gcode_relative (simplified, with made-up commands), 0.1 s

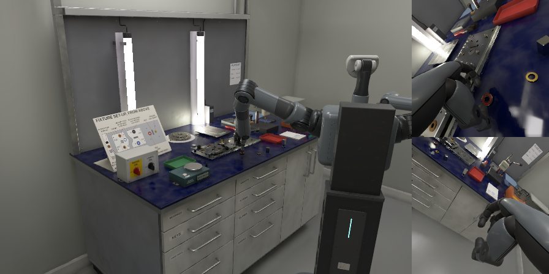R 520 -121 174, 0 0 -100, 54 84 0, 10, tips 17 28 108, 26 65 109, 6 44 75, -13 40 67. L 398 551 26, 0 -2 -100, -95 -32 1, 22, tips 17 -19 108, 26 -73 109, 6 -44 75, -13 -40 66. Base. Camera -1460 244 733, 91 26 -32, 27 -96 0

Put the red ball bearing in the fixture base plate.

T1 G91 G1 X0.0 Y0.0 Z0.0 A0.0 B0.0 C0.0 S10.1
T2 G91 G1 X0.9 Y1.1 Z-7.0 A-0.5 B-0.2 C0.0 S22.5
